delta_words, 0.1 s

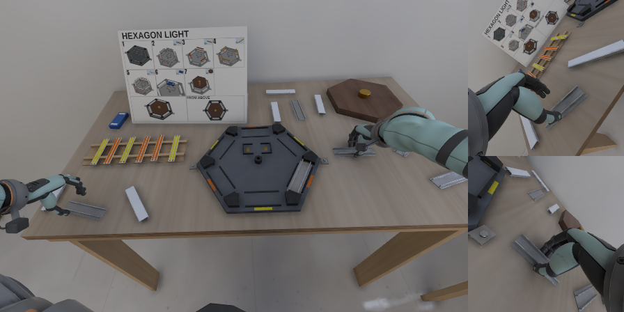R 333 488 444, 1 100 5, 2 -5 100, 24, tips 12 21 105, 18 58 106, 3 58 105. L -419 450 270, 1 100 5, -25 5 -97, 41, tips 13 -12 105, 18 -66 105, 4 -67 105. Base. Head 23 41. Camera 502, -4 75 66, 100 5 0

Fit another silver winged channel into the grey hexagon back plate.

R right 0 close 4t501504499i500497499m500499499 L open 1t500500500i500500500m500500499
